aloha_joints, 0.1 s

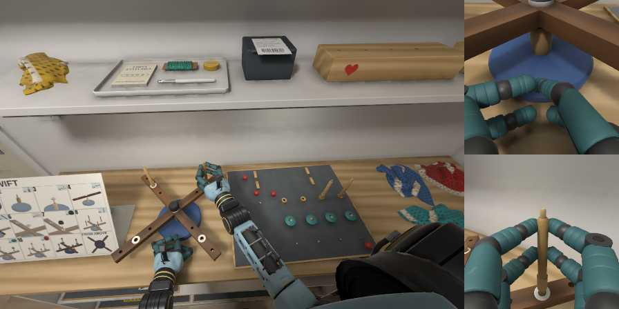R joints -9 -9 -8 92 -4 6 84, 572 -124 186, 99 11 1, 11 -99 0, 4, tips 19 -9 130, 19 12 131, -19 11 130, -19 -10 130. L joints -22 -3 -19 90 -8 -4 88, 443 42 34, 86 -32 -40, -35 -94 0, 0, tips 0 -1 133, 19 -13 105, -19 -13 106, -19 13 105. Torso joints 822. Base. Head -24 46. Camera 123 -33 724, 64 -28 -72, -41 -91 0
[-0.376, -0.049, -0.333, 1.576, -0.139, -0.074, 1.532, 0.00, 0.000, -0.001, 0.133, 0.019, -0.013, 0.105, -0.019, -0.013, 0.106, -0.019, 0.013, 0.105, -0.155, -0.151, -0.132, 1.614, -0.064, 0.096, 1.462, 0.04, 0.019, -0.009, 0.130, 0.019, 0.012, 0.131, -0.019, 0.011, 0.130, -0.019, -0.010, 0.130, 0.822, 0.000, 0.000, 0.000, -0.420, 0.799]

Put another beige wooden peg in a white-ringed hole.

[-0.371, -0.050, -0.331, 1.564, -0.139, -0.078, 1.532, 0.00, -0.003, 0.001, 0.132, 0.019, -0.013, 0.105, -0.019, -0.013, 0.106, -0.019, 0.013, 0.106, -0.148, -0.153, -0.130, 1.586, -0.063, 0.116, 1.461, 0.00, 0.019, 0.009, 0.121, 0.019, -0.020, 0.111, -0.019, -0.016, 0.112, -0.019, 0.019, 0.113, 0.822, 0.000, 0.000, 0.000, -0.419, 0.799]
